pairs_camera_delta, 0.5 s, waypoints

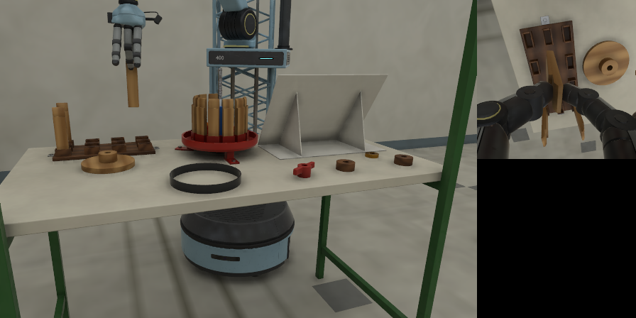R -348 -312 1180, -1 98 21, 14 21 -97, 3, tips 0 -14 176, 30 95 176, 0 12 178, -30 106 172. Base. Camera 1063, 2 -96 -28

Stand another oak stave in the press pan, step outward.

position x=+190 y=-55 z=+55 rotation rx=+0.3 ry=+10.4 rz=+2.5 grip=-3 thumb thumb_x=+0 thumb_y=+11 thumb_z=-5 index index_x=+0 index_y=+0 index_z=+0 middle middle_x=+0 middle_y=-18 middle_z=-8 ring ring_x=+0 ring_y=+2 ring_z=-1 | base forward=+0 left=+0 turn_left=+0.0
